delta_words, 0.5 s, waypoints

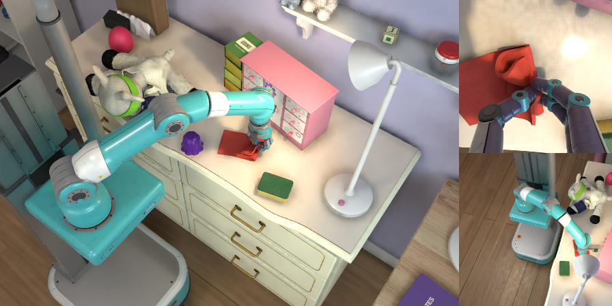R 86 1229 856, 4 100 8, 88 0 -48, 0, tips 0 -4 119, 10 3 120, -10 4 121. Camera 2062, -1 83 56, 100 1 0

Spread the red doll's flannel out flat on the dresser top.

R right 4 down 6 near 2 tipright 1 open 17t500487505i500512504m500512503
